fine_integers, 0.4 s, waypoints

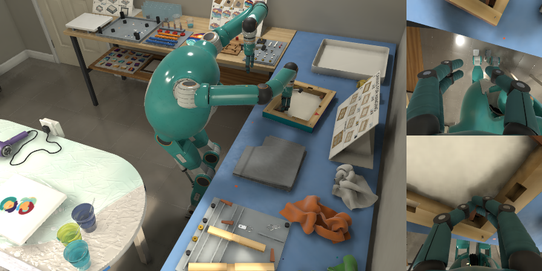R 491 100 837, -6 -7 -100, 22 -97 6, 0, tips 0 -6 145, 12 4 144, -12 10 148. L 293 137 1052, 0 1 -100, -1 -100 -1, 40, tips 0 29 146, 12 -28 147, -12 -28 147. Base. Camera 490 -1456 2027, -21 71 -67, 97 23 -7
49069,9955,83684,30547,3380,-1054,0,0,-567,14485,1152,365,14436,-1151,1045,14755,29336,13745,105214,-31350,113,-68,3985,0,2908,14568,1151,-2787,14661,-1152,-2787,14661,0,0,0

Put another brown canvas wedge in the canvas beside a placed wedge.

48718,9931,83316,30523,3232,-944,0,0,217,14109,1152,148,14326,-1152,31,14349,29339,13747,105217,-31349,111,-71,4037,0,2904,14573,1151,-2759,14700,-1152,-2759,14700,6,-8,-4
